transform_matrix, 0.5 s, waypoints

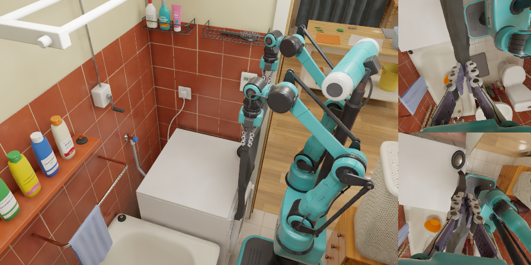R 317 -328 542, 0 -1 -100, -100 1 0, 4. L 314 117 539, 0 0 -100, -100 0 0, 5. Camera 204 1028 1350, 25 -72 -64, -94 -33 1
right matrix: -0.010 -1.000 -0.001 0.317 -1.000 0.010 -0.009 -0.328 0.009 0.001 -1.000 0.542; gripper: 0.004
left matrix: 0.002 -1.000 0.004 0.314 -1.000 -0.002 0.001 0.117 -0.001 -0.004 -1.000 0.539; gripper: 0.005

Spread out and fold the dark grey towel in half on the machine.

right matrix: -0.010 -1.000 -0.001 0.317 -1.000 0.010 -0.009 -0.328 0.009 0.000 -1.000 0.542; gripper: 0.000
left matrix: 0.002 -1.000 0.003 0.314 -1.000 -0.002 0.002 0.117 -0.002 -0.003 -1.000 0.539; gripper: 0.007
